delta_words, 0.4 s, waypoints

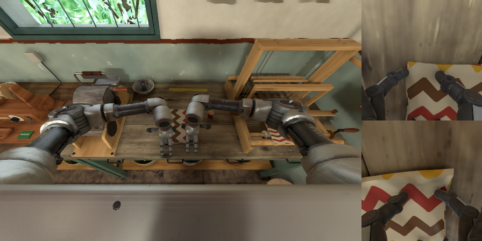R 61 657 337, -1 100 5, 0 5 -100, 43, tips 0 -32 145, 23 102 129, 0 29 147, -23 102 129. L -78 656 318, 0 100 6, 0 -6 100, 43, tips 0 32 145, 23 -103 129, 0 -29 147, -23 -103 129. Base. Head 0 56. Camera 1557, 0 83 56, 100 0 0

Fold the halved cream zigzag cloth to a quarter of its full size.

R right 6 down 2 away 1 tipaway 0 open 4t500500500i500500500m500504501r500501500 L left 1 down 3 away 1 tipaway 0 open 2t500500500i500501500m500498500r500500500 B500500500
